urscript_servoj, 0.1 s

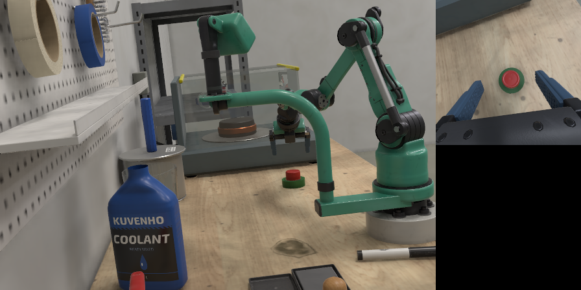R joints -29 25 133 -25 62 -135, 394 143 106, 59 -10 -80, -16 -99 0, 76. Camera -964 372 391, 98 -3 -18, -5 -99 -11
servoj([-0.5069, 0.4306, 2.3174, -0.4320, 1.0845, -2.3648])
rq_move(0)

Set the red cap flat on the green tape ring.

servoj([-0.5248, 0.3131, 2.2050, -0.4417, 1.0904, -2.3457])
